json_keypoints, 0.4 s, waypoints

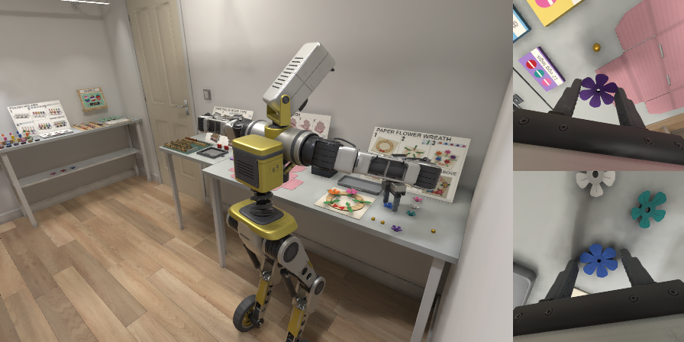R 457 -284 16, 0 0 -100, -59 -81 0, 66. L 305 610 82, 0 0 -100, -53 -85 0, 52. Base. Camera -666 -711 672, 58 70 -40, 76 -65 -4
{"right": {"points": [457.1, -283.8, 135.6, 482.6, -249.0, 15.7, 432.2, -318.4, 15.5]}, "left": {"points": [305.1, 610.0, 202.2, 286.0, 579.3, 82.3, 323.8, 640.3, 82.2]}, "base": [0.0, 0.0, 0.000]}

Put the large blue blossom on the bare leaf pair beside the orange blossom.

{"right": {"points": [456.6, -284.2, 135.3, 476.3, -257.5, 15.4, 437.7, -310.7, 15.2]}, "left": {"points": [305.1, 610.0, 202.2, 288.6, 583.4, 82.3, 321.1, 636.1, 82.1]}}
